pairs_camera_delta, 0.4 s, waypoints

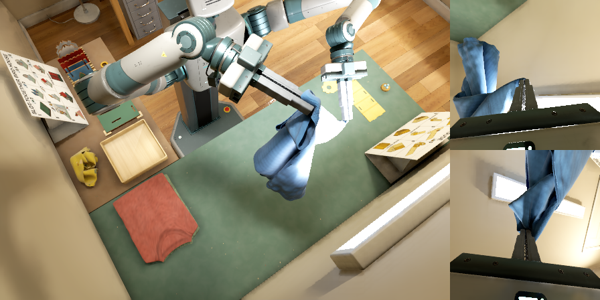R 160 -87 591, 85 52 -3, 50 -81 31, 3. L 385 -107 956, 9 100 0, 100 -9 4, 3. Base. Camera 1452, 1 -35 -94

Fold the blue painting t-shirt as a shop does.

R: position x=+28 y=-24 z=-22 rotation rx=-1.9 ry=+1.3 rz=-4.2 grip=+2 | L: position x=-30 y=+32 z=+26 rotation rx=-0.1 ry=+1.4 rz=+3.9 grip=+3 | base forward=+0 left=+0 turn_left=+0.0
